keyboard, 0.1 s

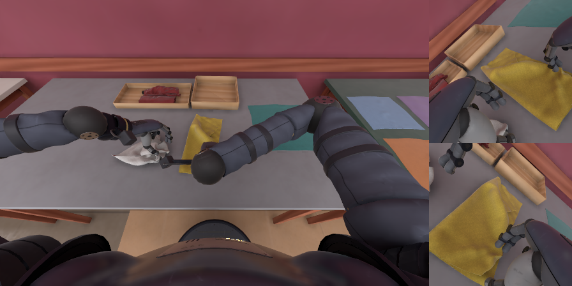R -23 467 246, 0 100 3, 6 -3 100, 47, tips 15 16 124, 23 78 125, 7 78 125, -10 40 66, -21 39 60. L -186 418 288, 16 98 -7, -50 2 -86, 44, tips 15 -17 124, 23 -77 125, 7 -77 125, -10 -40 66, -21 -39 59. Base. Head 0 54. Camera 522, 0 81 58, 100 0 0

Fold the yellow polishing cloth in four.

R> f3
